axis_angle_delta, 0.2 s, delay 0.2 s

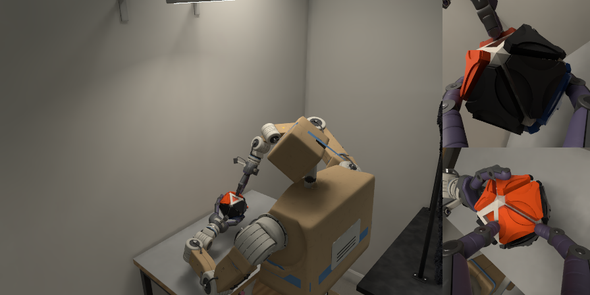R 454 -114 210, 13 52 -85, 46 -79 -41, 43, tips 0 -29 146, 0 31 146. L 457 -64 152, 21 -97 15, -71 -25 -66, 115, tips 0 65 148, 0 -67 148. Base. Camera -529 935 1020, 67 -64 -38, -71 -70 -5

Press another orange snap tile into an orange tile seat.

right position: -0.1 -0.3 0.5; rotation: 0.96 0.14 0.26 0.2; gripper: 3.9; thumb: 0.0 0.1 0.0; index: 0.0 -0.1 0.0
left position: 0.0 -0.1 0.1; rotation: -0.76 -0.60 -0.27 0.1; gripper: 10.0; thumb: 0.0 -3.1 0.3; index: 0.0 4.3 0.3
base: 0.0 0.0 0.0
